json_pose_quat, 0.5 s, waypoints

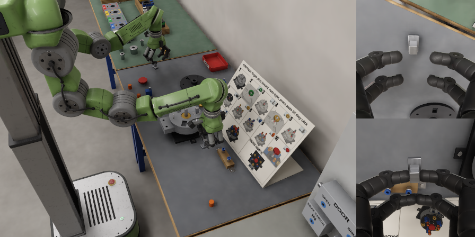R 530 -333 91, 1 0 -100, -5 100 0, 7, tips 18 -12 131, 18 11 131, -18 6 130, -18 -6 130. L 527 311 54, 0 0 -100, 94 33 0, 33, tips 19 25 131, 18 -25 131, -18 -25 131, -18 25 131. Base. Camera 135 -1057 1012, 25 67 -70, 94 -35 -1
{"right": {"position": [0.530, -0.333, 0.091], "rotation": [0.006, -0.023, 1.000, -0.002], "gripper": 0.007, "thumb": [0.018, -0.012, 0.131], "index": [0.018, 0.011, 0.131], "middle": [-0.018, 0.006, 0.130], "ring": [-0.018, -0.006, 0.130]}, "left": {"position": [0.527, 0.311, 0.054], "rotation": [0.001, 0.578, 0.816, -0.001], "gripper": 0.033, "thumb": [0.019, 0.025, 0.131], "index": [0.018, -0.025, 0.131], "middle": [-0.018, -0.025, 0.131], "ring": [-0.018, 0.025, 0.131]}, "base": [0.000, 0.000, 0.000]}

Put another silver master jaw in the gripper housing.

{"right": {"position": [0.509, -0.249, 0.159], "rotation": [-0.001, -0.378, 0.926, -0.002], "gripper": 0.000, "thumb": [0.018, -0.006, 0.128], "index": [0.018, 0.001, 0.126], "middle": [-0.018, -0.001, 0.126], "ring": [-0.018, 0.001, 0.126]}, "left": {"gripper": 0.034, "middle": [-0.018, -0.024, 0.131]}}
